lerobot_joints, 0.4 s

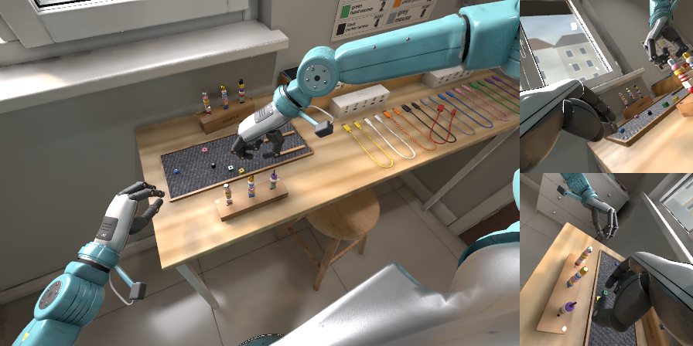R joints 112 60 -119 111 102 -35 -23, 481 -207 99, -1 0 -100, 44 90 -1, 10, tips 17 29 107, 18 64 108, 6 43 74. L joints 23 29 -43 102 -34 1 73, 519 21 55, 50 -64 -59, -54 30 -78, 2, tips 15 -38 124, 21 -55 125, 4 -56 125. Torso joints 228. Base. Camera 166 -36 523, 52 -29 -80, -49 -87 0
{"right_j1.pos": 111.7, "right_j2.pos": 60.2, "right_j3.pos": -119.0, "right_j4.pos": 111.3, "right_j5.pos": 102.4, "right_j6.pos": -34.6, "right_j7.pos": -23.2, "right_grip.pos": 10, "right_thumb_x.pos": 17.4, "right_thumb_y.pos": 29.2, "right_thumb_z.pos": 106.7, "right_index_x.pos": 17.9, "right_index_y.pos": 64.4, "right_index_z.pos": 108.3, "right_middle_x.pos": 6.2, "right_middle_y.pos": 43.4, "right_middle_z.pos": 74.1, "left_j1.pos": 22.5, "left_j2.pos": 28.8, "left_j3.pos": -43.1, "left_j4.pos": 101.7, "left_j5.pos": -33.5, "left_j6.pos": 0.7, "left_j7.pos": 73.4, "left_grip.pos": 3, "left_thumb_x.pos": 14.8, "left_thumb_y.pos": -38.1, "left_thumb_z.pos": 124.2, "left_index_x.pos": 21.0, "left_index_y.pos": -55.3, "left_index_z.pos": 125.3, "left_middle_x.pos": 4.2, "left_middle_y.pos": -55.6, "left_middle_z.pos": 125.4, "t1.pos": 227.9, "forward.pos": 0.0, "left.pos": 0.0, "turn_left.pos": 0.0}

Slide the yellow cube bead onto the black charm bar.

{"right_j1.pos": 104.0, "right_j2.pos": 52.5, "right_j3.pos": -111.6, "right_j4.pos": 97.1, "right_j5.pos": 119.5, "right_j6.pos": -43.3, "right_j7.pos": -52.4, "right_grip.pos": 10, "right_thumb_x.pos": 17.3, "right_thumb_y.pos": 29.0, "right_thumb_z.pos": 106.7, "right_index_x.pos": 17.9, "right_index_y.pos": 64.3, "right_index_z.pos": 108.3, "right_middle_x.pos": 6.2, "right_middle_y.pos": 43.4, "right_middle_z.pos": 73.7, "left_j1.pos": 22.4, "left_j2.pos": 28.5, "left_j3.pos": -42.9, "left_j4.pos": 101.3, "left_j5.pos": -33.6, "left_j6.pos": 1.1, "left_j7.pos": 73.3, "left_grip.pos": 2, "left_thumb_x.pos": 14.6, "left_thumb_y.pos": -38.5, "left_thumb_z.pos": 124.3, "left_index_x.pos": 21.0, "left_index_y.pos": -55.5, "left_index_z.pos": 125.4, "left_middle_x.pos": 4.3, "left_middle_y.pos": -55.9, "left_middle_z.pos": 124.9, "t1.pos": 229.4, "forward.pos": 0.1, "left.pos": -0.2, "turn_left.pos": 0.0}
